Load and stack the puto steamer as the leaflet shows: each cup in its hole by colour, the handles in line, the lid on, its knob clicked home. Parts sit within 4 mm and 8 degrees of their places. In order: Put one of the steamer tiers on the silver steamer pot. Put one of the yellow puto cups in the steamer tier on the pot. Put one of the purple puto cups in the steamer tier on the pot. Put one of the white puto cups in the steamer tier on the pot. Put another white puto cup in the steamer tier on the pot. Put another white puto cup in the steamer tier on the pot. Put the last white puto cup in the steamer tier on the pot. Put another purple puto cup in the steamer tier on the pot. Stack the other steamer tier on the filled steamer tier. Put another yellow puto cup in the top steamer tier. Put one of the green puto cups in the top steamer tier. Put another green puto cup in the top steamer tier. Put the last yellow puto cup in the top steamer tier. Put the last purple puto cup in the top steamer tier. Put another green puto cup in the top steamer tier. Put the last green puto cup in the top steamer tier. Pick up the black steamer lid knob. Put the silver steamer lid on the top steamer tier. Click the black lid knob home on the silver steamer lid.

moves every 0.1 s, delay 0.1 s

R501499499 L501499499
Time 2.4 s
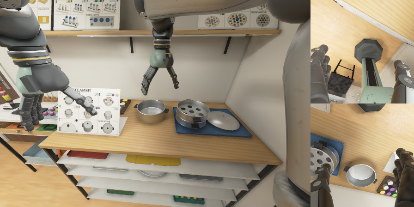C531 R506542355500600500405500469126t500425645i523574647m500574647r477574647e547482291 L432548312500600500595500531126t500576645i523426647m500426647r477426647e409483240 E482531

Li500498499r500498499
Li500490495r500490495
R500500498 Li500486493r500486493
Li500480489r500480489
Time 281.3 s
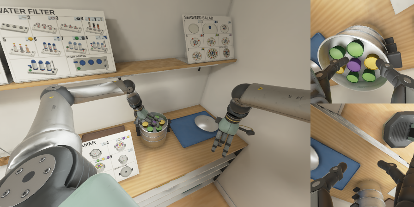C536 R588622338500600500446500416062t500459645i523600632m500539646r477600632e595525265 L479636381523597508406520529054t500537645i523397629m500465647r477398629e401555334 E536535

L474501505501496501500
L472503504501495501500
L470505504501495502500
L470506503502495502500
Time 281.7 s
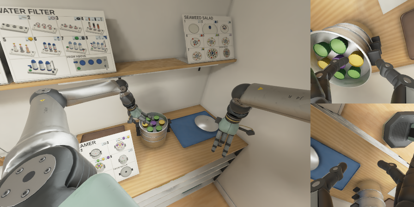C536 R589622338500600500446500416062t500459645i523600632m500539646r477600632e595525265 L467638383521597510404518523054t500537645i523397629m500465647r477398629e395557329 E536535

L469507502502494502500
L468508502501494503500
L468508501501493503500
L468509500502493502500
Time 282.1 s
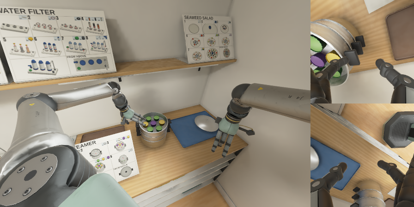C536 R589622338500600500446500416062t500459645i523600632m500539646r477600632e595526265 L452642385515598514402513514054t500537645i523397629m500465647r477398629e390558324 E536535

L467510499502492502500
L468511496501492502500
L470511494501491503500
L472512493501490503500
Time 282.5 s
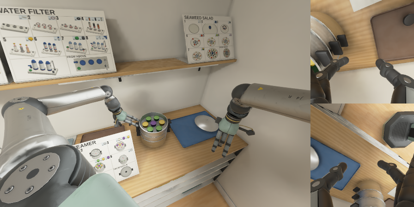C536 R589622338500600500446500416062t500459645i523600632m500539646r477600632e595526265 L439646385511598517401511503054t500537645i523397629m500465647r477398629e384558317 E536535

L473513491501490502500
L473514490501490502500
L475515488501489502500
L478515488501489502500e494503490
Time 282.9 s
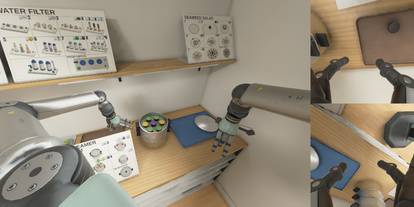C536 R589622338499600500446500416062t500459645i523600632m500539646r477600632e595526265 L427653382505598520401507488054t500537645i523397629m500465647r477398629e380558311 E536535

L479515487501489502500e495503490
L480515486500489502500e495502492
L482516486500490501500
L484518485500490501500
